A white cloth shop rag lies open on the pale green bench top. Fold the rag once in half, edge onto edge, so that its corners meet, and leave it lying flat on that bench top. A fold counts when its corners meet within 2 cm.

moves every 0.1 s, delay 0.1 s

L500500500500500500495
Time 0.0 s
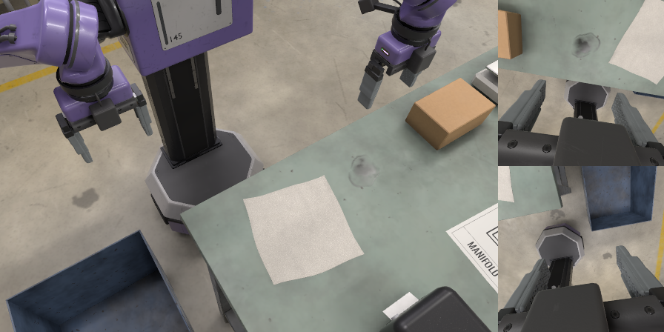C557 R447629348500600500415500447094e375606377 L566632378500600500415500448094e539579458

L489505495499497497500
L472512487497493494496
L457519480495490490500
L450523477493488489495
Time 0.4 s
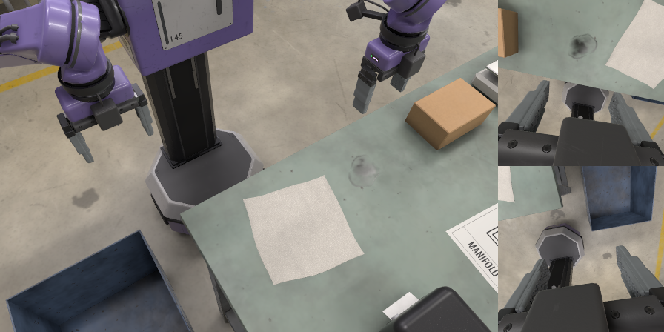C557 R448629348500600499415500447094e375606377 L560634376504600498418502443085e536578458

L451525476492488489500e461496493
L453527477492488489496e470500492
L454528478492488490500e479504490
L454529478492488490500e483507488
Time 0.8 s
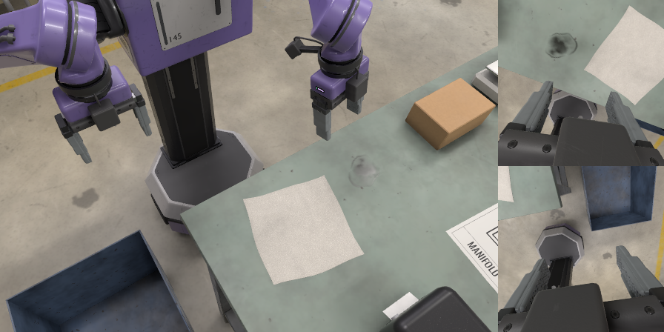C557 R447629348500600500415500447094e375606377 L541645367521597490429508430076e520576455

L463524483493491493500e496508489
L478514490e515507493
Le531507498
Le539509499
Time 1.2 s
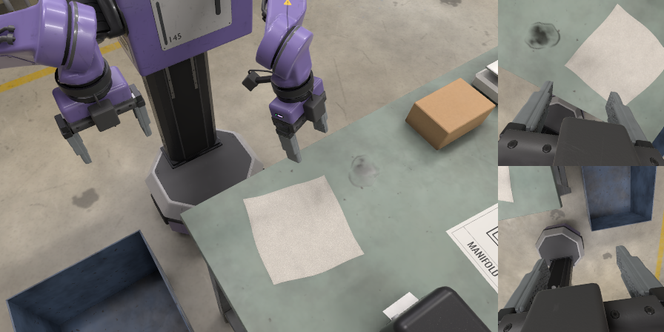C557 R447629347500600500415500447094e375606377 L530651363528595486435508424076e523579452

Le540512498
L498502499499499499495e533514495
L484513492497496496500e510514488
L469525485494493494496e484514481
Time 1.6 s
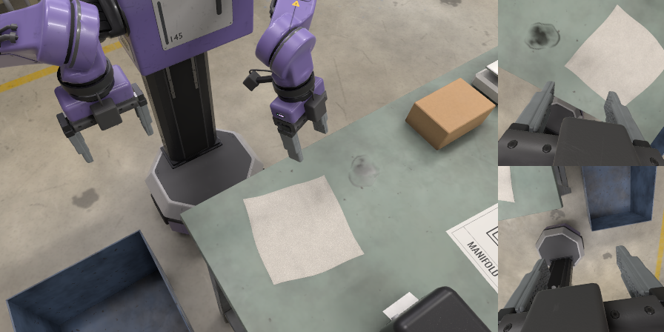C557 R448629348500600499415500447094e375606377 L531651363528595486436508424071e533582451

R499500500 L459534480492491492500e465514476
L460534481492491492500e463516477
L473524488e485517482
L488512495497497498500e511518488
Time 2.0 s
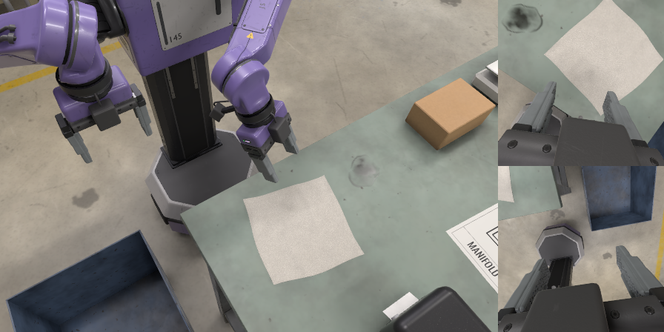C557 R447629348500600500415500447094e375606377 L517662356539590481445506417067e525588444

Le530520492
Le533523493
Le531527492
L493507496498499498496e517528489
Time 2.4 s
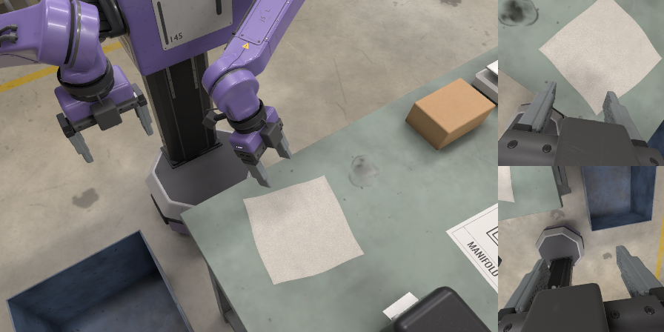C557 R448629348500600499415500447094e375606377 L516664356539590480446505416067e531595440

L480521490496496496500e495529483
L469536485493493494497e472528478
L464543483492492493500e460528478
L470537487493494494500
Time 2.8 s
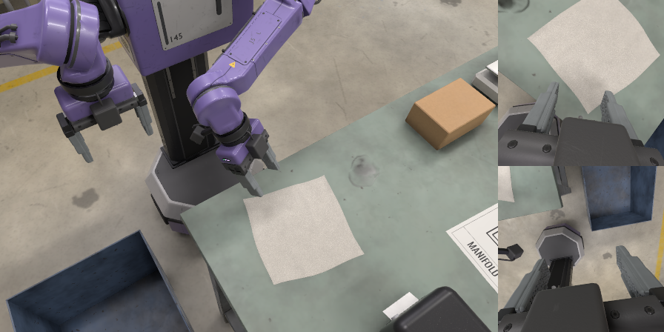C557 R447629348500600499415500447094e375606377 L507674352546586477453502412060e527607432

L483522493
L494508498
L500501500
hold
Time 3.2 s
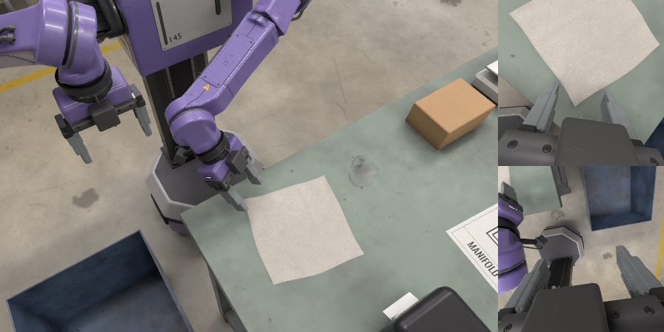C557 R447629348500600500415500447094e375606377 L503679350549584476455501411060e522611430

hold
L501503499499500498464
L503509499497500494500
L505514499495500490500
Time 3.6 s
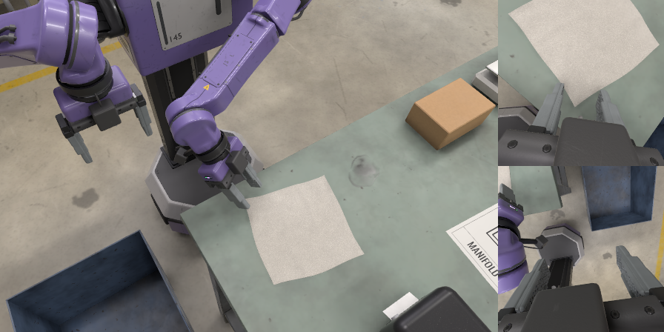C557 R447629348500600500415500447094e375606377 L503680350550583475455500411032e522611430

L506515500494500489500e494510496
L505512499495500490500
L504506499496500493500
L503500499498500495500e498504499
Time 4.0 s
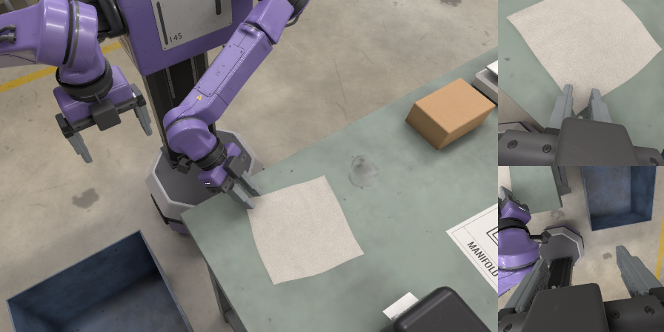C557 R447629348500600500415500447094e375606377 L505685349560574470455500411024e519613429

L502498500499500498500
L500500501501500501500
L500502500501500502500
L500503500501500503500
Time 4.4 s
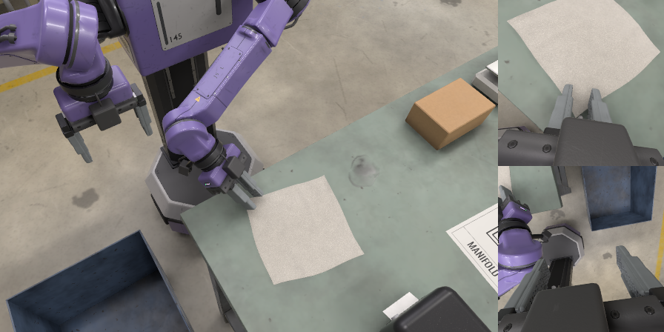C557 R447629348500600500415500447094e375606377 L505685349561573469455500411024e519615429

L500503500501500502500
L501502500501500502493
L500502500501500502500
L500501500501500503495
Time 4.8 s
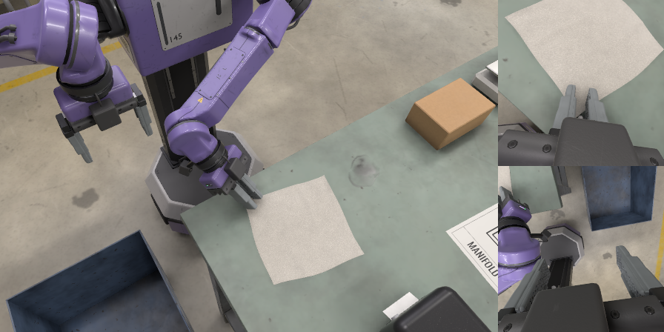C557 R447629348500600500415500447094e375606377 L505686349559575470455500411017e520615429

L500501500501500503500
L501501501501500503488
L501501501501500502500
L500501501501500502500
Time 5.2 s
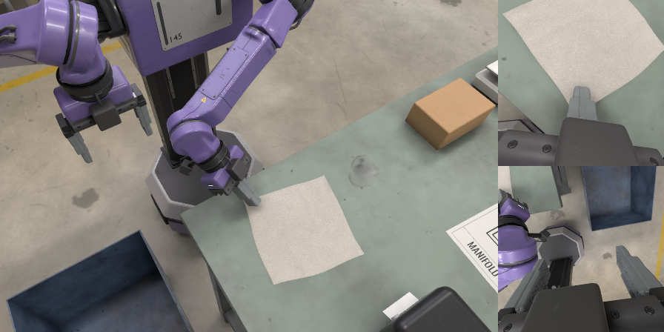C557 R447629348500600500415500447094e375606377 L505686349557577471455500411000e521615429

L500501500501500502500
L500502500501500502500
hold
hold
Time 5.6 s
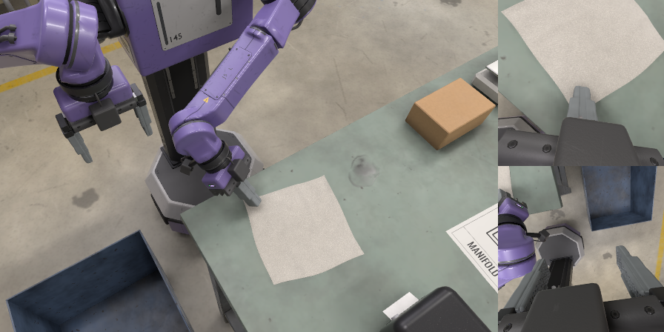C557 R447629348500600500415500447094e375606377 L505687349555579472455500411000e522615429

hold
L500498500498500497524
L500496500497500494500
L500496500496500492500
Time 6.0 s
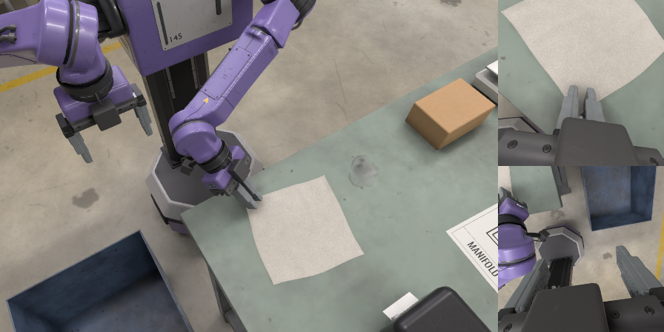C557 R447629348500600500415500447094e375606377 L505687349556578471455500411024e522615429

L500497500497500492500e494503499
L499499500
hold
hold
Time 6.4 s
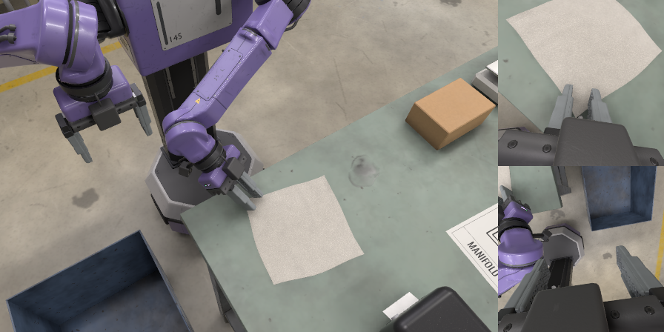C557 R447629348500600500415500447094e375606377 L505686349562572469455500411024e519616428

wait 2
L500501500
L500503500
L500504500
L500504500500500501500
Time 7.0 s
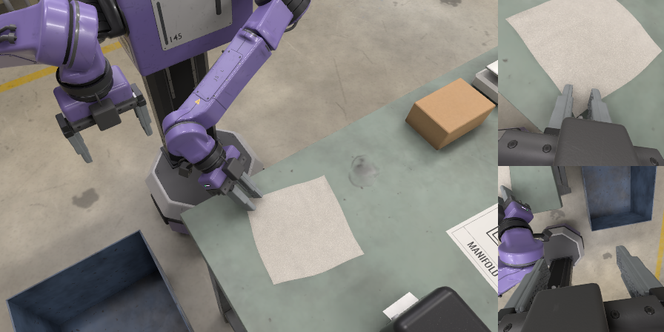C557 R447629348500600500415500447094e375606377 L505686349562572469455500411024e519616428

L500502500501500502500
L501502500501500503500
L501503500501500503500
L501503500501500503500
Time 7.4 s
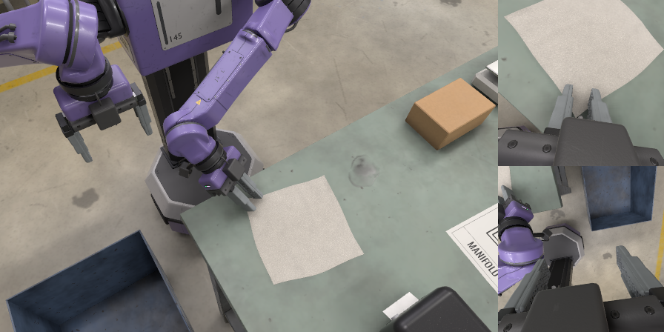C557 R447629348500600499415500447094e375606377 L505687349561573469455500411024e519616428

L500503500502500502492
L501503500502500502500
L500503500502500503490
Le506504500
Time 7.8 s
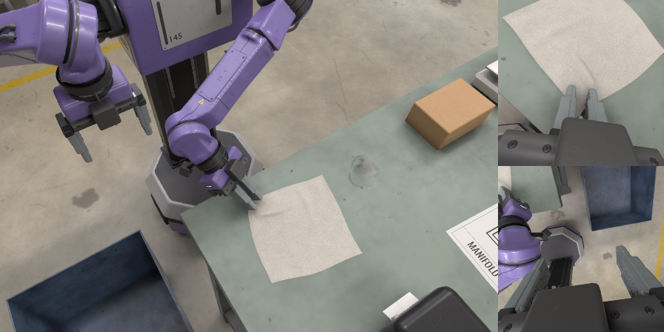C557 R447629348500600499415500447094e375606377 L505687349559575470455500411016e520616428

L500504501501500503495
L501504501501500503495
L501503501502500503495
L501504500502500503500
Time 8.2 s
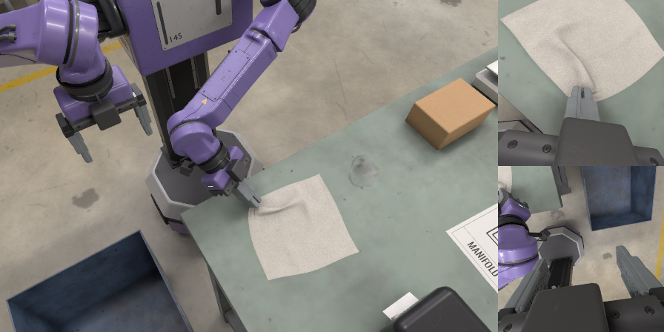C557 R447629348500600499415500447094e375606377 L505687349557577471455500411002e522617428

hold
hold
hold
L501496499502500504500
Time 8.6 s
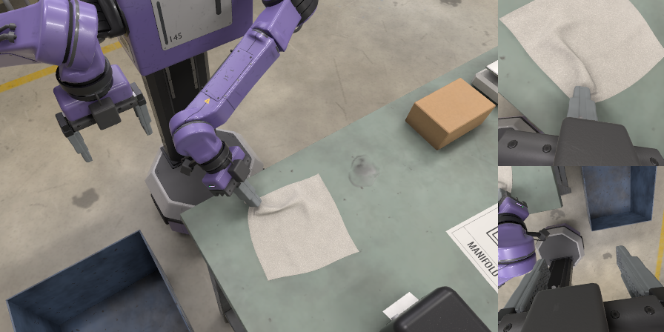C557 R447629348500600499415500447094e375606377 L506687349555579472455500411000e523617428

L503491499505501508500
L504485498506501512500
L504484499506500512500
L502488500
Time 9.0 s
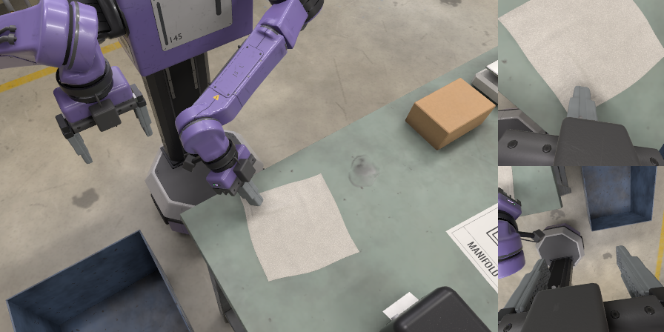C557 R447629348500600500415500447094e375606377 L506684348547585476454500411000e526616429

hold
hold
hold
hold
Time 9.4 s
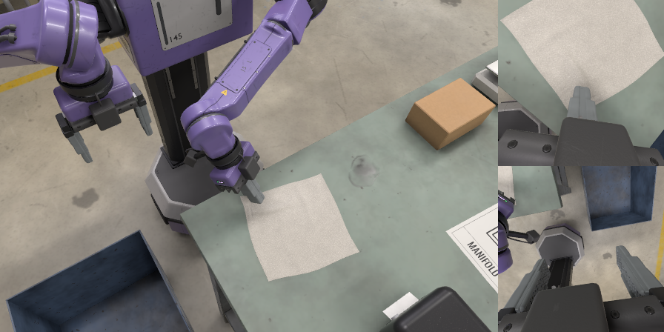C557 R447629348500600500415500447094e375606377 L507681348543588478455500411000e527615429

L498505502497501494532
L495509504494502487500e489500498
L493512504491502482500
L495510503491501482500
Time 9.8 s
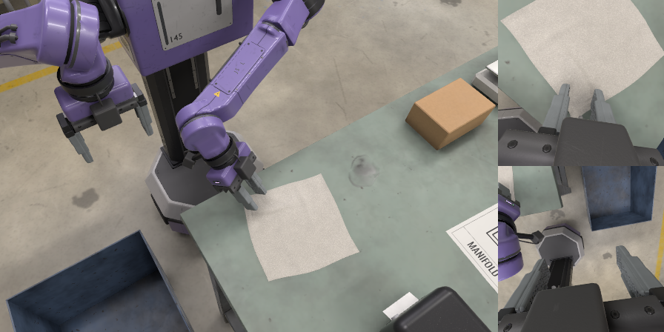C557 R447629348500600500415500447094e375606377 L505684349553580473453501412032e524615429

L498509501493500488500
L500508501497500494500
L501507500
L501505500
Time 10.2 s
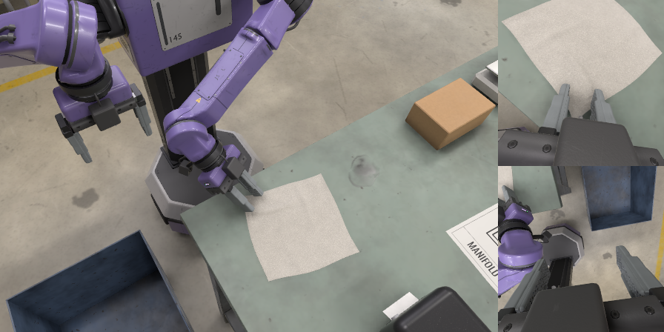C557 R447629348500600500415500447094e375606377 L505687350561572468453500412032e520616429

L500505500
hold
hold
L500505500501500501496
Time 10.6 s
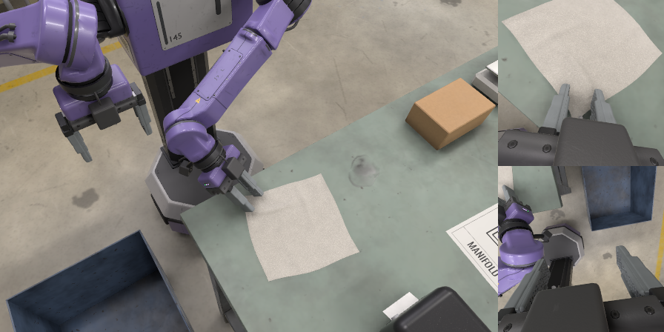C557 R447629348500600499415500447094e375606377 L505687350561572467453500412032e520616428

L500504500502500502490
L500504500502500503500
L501504500502500503497
L501504500502500503500
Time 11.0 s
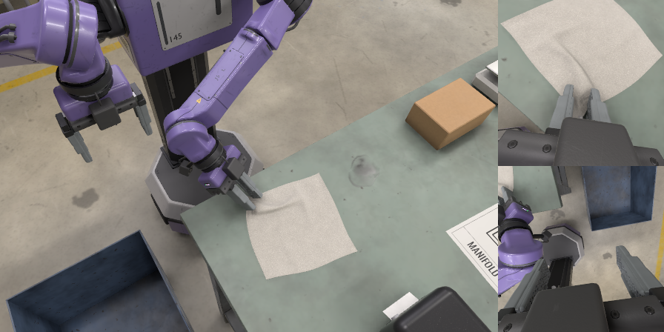C557 R447629348500600499415500447094e375606377 L505687350560573468453500412020e520616428

L501504501502500503496
L500505500502500503500
L500505500502500503496
hold
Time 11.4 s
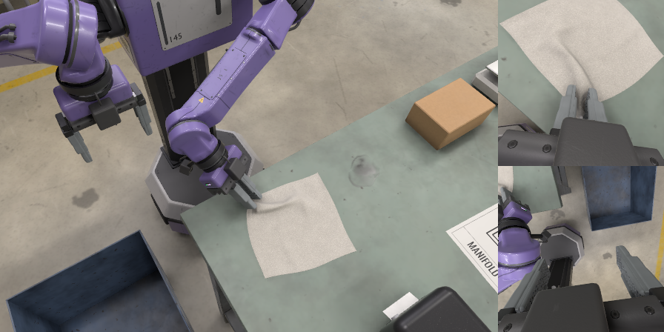C557 R447629348500600499415500447094e375606377 L505687350558575469453500412012e521616428

L500505500502500503496
L500505500502500503500
L501505500502500503495
L501505500502500503500
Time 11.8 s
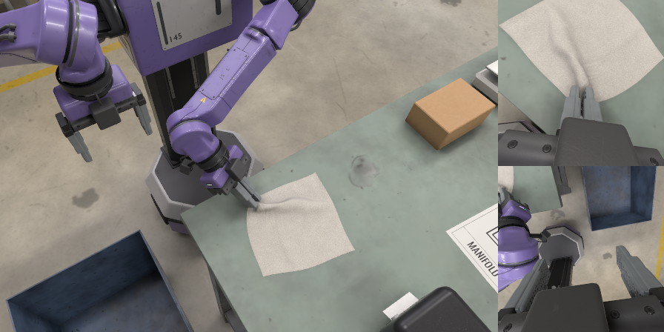C557 R447629348500600499415500447094e375606377 L505687350557577470453500412002e522616429

L501505500502500503500
L500505500502500503500
L500505500502500503500
hold
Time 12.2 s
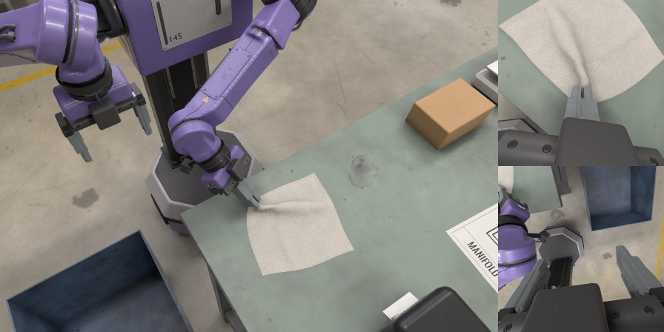C557 R447629348500600499415500447094e375606377 L505687350555578471453500412002e522616429

L500504500501500502500
hold
hold
L502493499504500507500e512500503
L505483498507500514500e519497504
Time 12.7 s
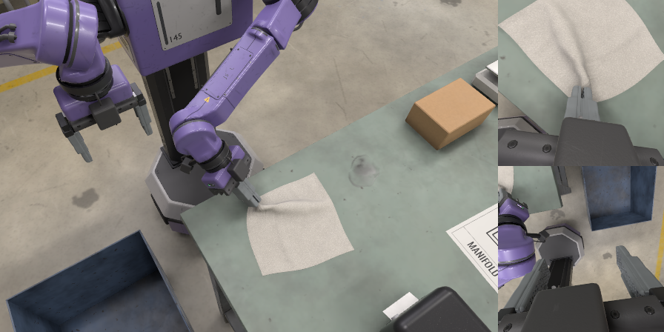C557 R447629348500600499415500447094e375606377 L505687350554579472453500412002e523616429

L510476495509500519500e524498505
L514478495510500520500e520502503
L518484492510500521500e517511501
L521488489509500521500
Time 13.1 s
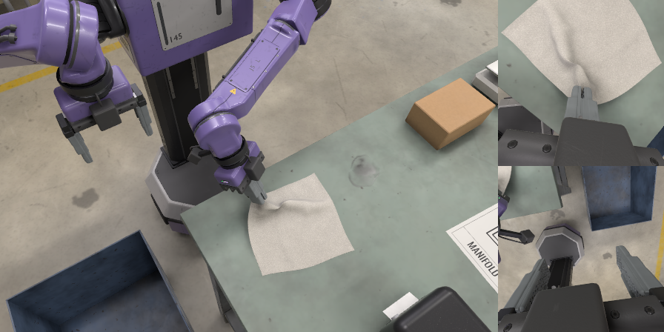C557 R447629348500600499415500447094e375606377 L508680348535592482453501412002e530616430

L524493486507500522500
L527496483503501522500
L534498481498500521500
L542499479493497518500
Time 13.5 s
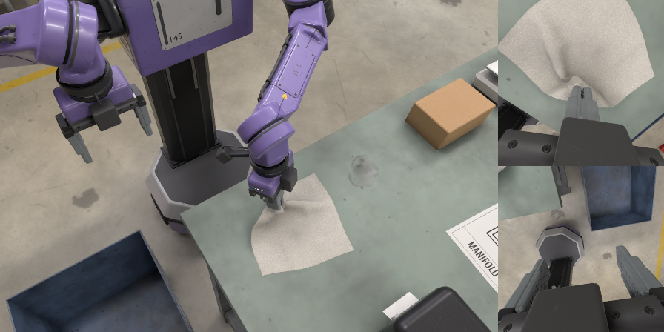C557 R447629348500600500415500447094e375606377 L517677343509599490453495412002e533621429

L547501482490491514500
L549502486490486511500
L545503492492481509500
L541502498495479509500e524507509
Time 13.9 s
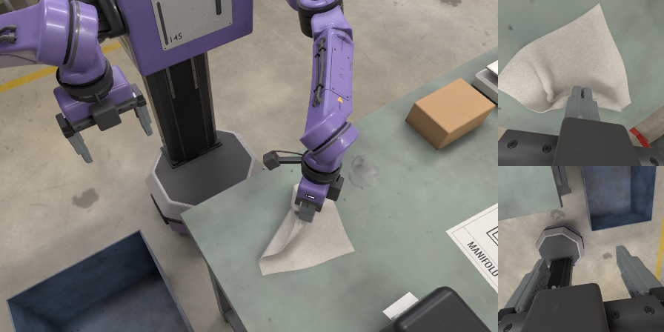C557 R447629348500600500415500447094e375606377 L533678336493598480466479408002e540625431

L533502503498479509500
L529501508501479508500
L524500510503479508500
L520499512505480509500
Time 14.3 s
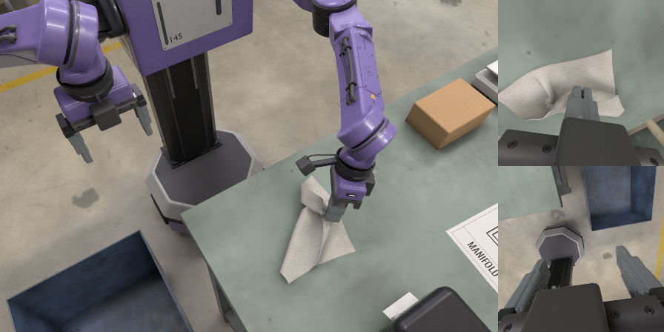C557 R447629348500600500415500447094e375606377 L545678337489596476493475403002e547627434

L516500514506480510500
L513500515507481510500
L508500516508481511500
L503500515508483512500
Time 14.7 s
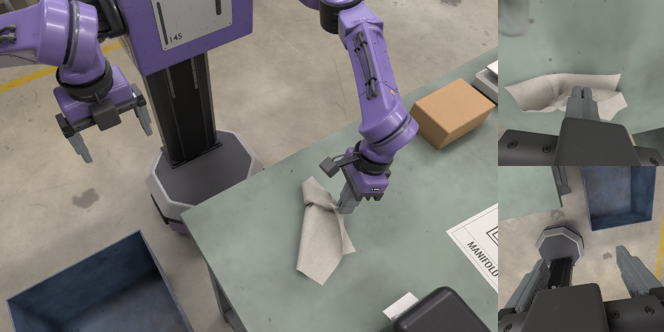C557 R447629348500600500415500447094e375606377 L551678342482596480523485404002e552627437

L499500515508483514500
L496500515507484514500
L494500515503483514500
L492500515499483514500e536502531
